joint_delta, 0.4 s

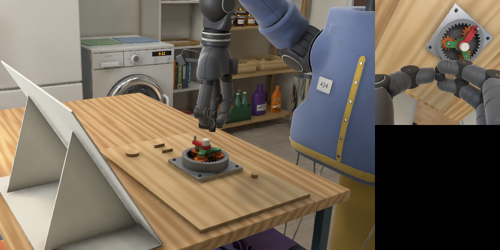R joints 133 10 -114 105 -64 37 -31, 662 97 134, 0 0 -100, -82 -58 0, 1, tips 0 -14 158, 15 9 160, -15 10 160. Torso joints 481. Camera 1212 891 450, -50 -81 -31, -86 51 3

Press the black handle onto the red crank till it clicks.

R537571455577525496303499t500502499i500499499m500498499
